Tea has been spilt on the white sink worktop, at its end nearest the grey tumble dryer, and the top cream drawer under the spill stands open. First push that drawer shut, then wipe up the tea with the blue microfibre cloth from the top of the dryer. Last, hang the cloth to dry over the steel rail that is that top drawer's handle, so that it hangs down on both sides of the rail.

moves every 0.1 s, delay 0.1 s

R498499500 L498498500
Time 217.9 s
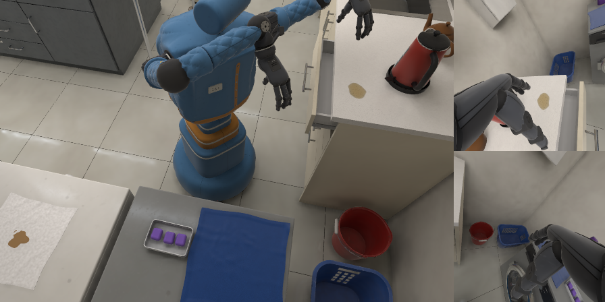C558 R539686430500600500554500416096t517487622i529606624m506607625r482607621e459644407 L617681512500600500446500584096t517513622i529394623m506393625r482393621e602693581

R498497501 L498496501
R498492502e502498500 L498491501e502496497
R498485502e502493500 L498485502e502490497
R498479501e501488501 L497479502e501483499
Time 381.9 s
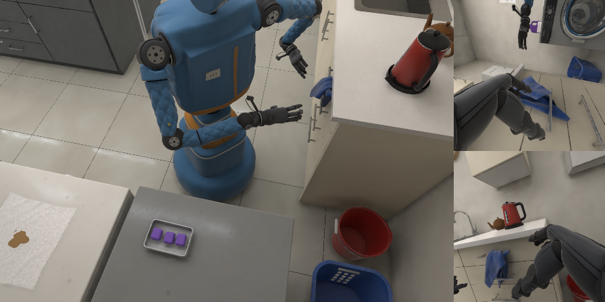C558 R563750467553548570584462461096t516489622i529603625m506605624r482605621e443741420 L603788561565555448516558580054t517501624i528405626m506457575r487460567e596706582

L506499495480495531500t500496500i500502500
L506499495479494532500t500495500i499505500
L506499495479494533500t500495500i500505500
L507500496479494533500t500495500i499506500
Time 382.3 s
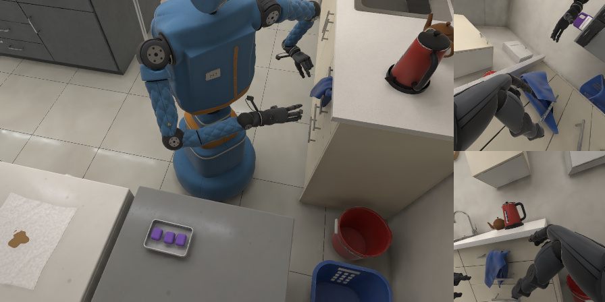C558 R563750467553548570584462461096t516489622i529603625m506605624r482605621e443741420 L606789558537562431470578555047t517497624i528409625m506456575r487460567e594710582

L507500496479493533500t500495500i500505500
L506500496479493532500t500495500i500505500
L505501495480494531500t500496500i500504500
L505502496481495531500t500497500i500505500
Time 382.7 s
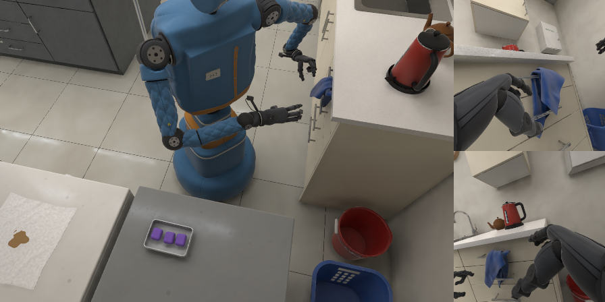C558 R563750467553548570584462461096t516489622i529603625m506605624r482605621e443741420 L608789556516550415430566526039t517491624i527415625m506456575r487460567e592714581

L505501496481495529500t500497500i500505500
L504501496482494528500
L504501496484495526500i500503500
L503501496486496523500t500491500i499510499m500500498r500500498
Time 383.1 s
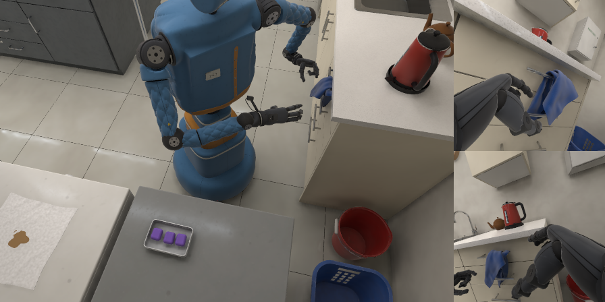C558 R563750467553548570584462461096t516489622i529603625m506605624r482605621e443741420 L610790554506532406408538507034t517489624i527420625m506456575r487460567e591716581

L502501497487496521500t500502500i500501500m500500501r500500499
L502501497488496519500t500501500i500497500m500500501r500500501
L502500497490497516500m500500501r500500501
L501500498492498512500
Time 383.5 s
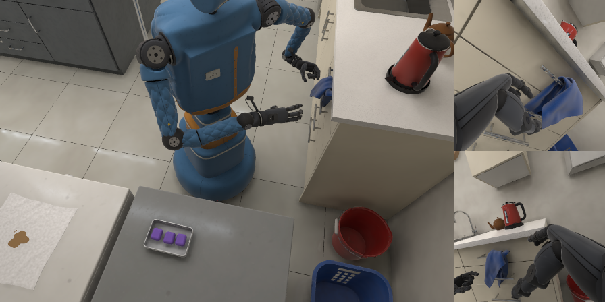C558 R563750467553548570584462461096t516489622i529603625m506605624r482605621e443741420 L611790552504514401400509497032t517488624i526421625m506456575r487460567e590717581

L500499499496498507500
L499499500499499502500
hold
hold
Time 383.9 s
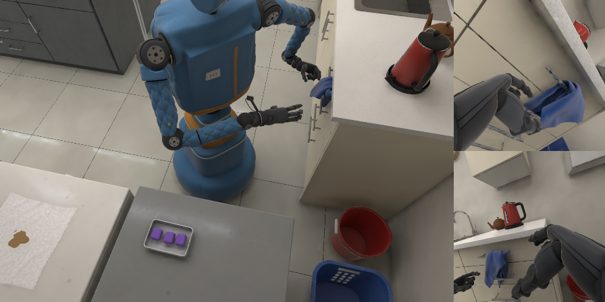C558 R563750467553548570584462461096t516489622i529603625m506605624r482605621e443741420 L612790552505509401400500495033t517488624i527420625m506456575r487460567e590717581

hold
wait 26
L501498488
L502498475
L501498471
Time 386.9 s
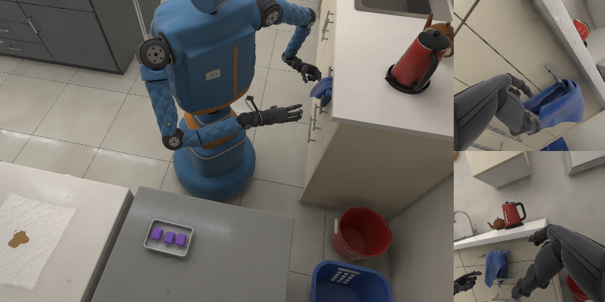C558 R563750467553548570584462461096t516489622i529603625m506605624r482605621e443741420 L613790546505509401400500495033t517488624i527420625m506456575r487460567e592716580

L499499474
L498499477
L497498479
L496498479
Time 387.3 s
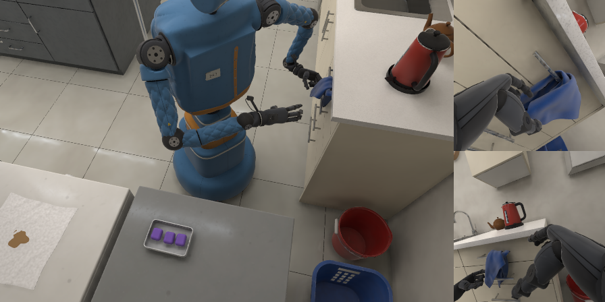C558 R563750467553548570584462461096t516489622i529603625m506605624r482605621e443741420 L612790537505509401400500495033t517488624i527420625m506456575r487460567e593716578

L496498480
L497498488
hold
hold
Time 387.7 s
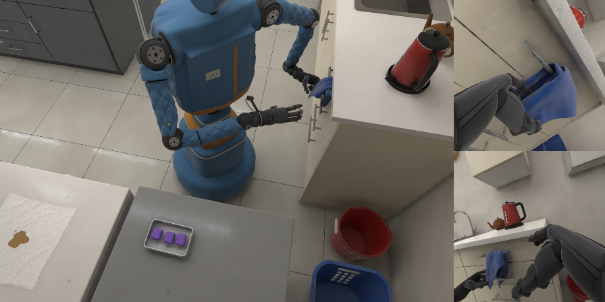C558 R563750467553548570584462461096t516489622i529603625m506605624r482605621e443741420 L611790530505509401400500495033t517488624i527420625m506456575r487460567e594715577

Lt500496500i500503500
Lt500494500i500505500
hold
Lt500496500i500505500
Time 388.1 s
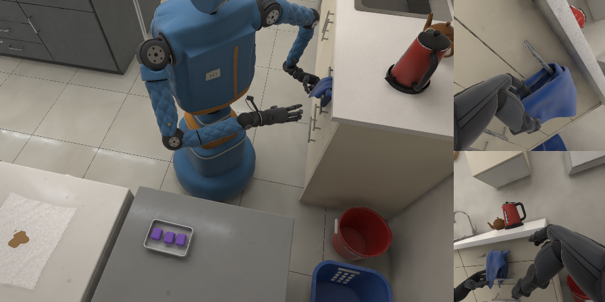C558 R563750467553548570584462461096t516489622i529603625m506605624r482605621e443741420 L611790530505509401400500495027t517484624i526423625m506456575r487460567e594715577

Lt500496500i500505500
Li500505500
Lt500496500i500505500
Lt500496500i500505500
